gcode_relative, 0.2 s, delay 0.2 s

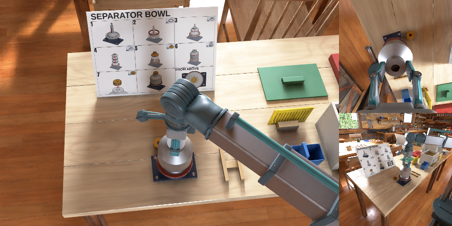R 558 -483 980, 0 0 -100, -23 -97 0, 49. Camera 652 -24 1942, -8 -50 -86, -99 11 2

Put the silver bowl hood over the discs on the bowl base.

G91 G1 X0.2 Y-0.3 Z-4.2 A0.0 B0.0 C0.0 S39.7
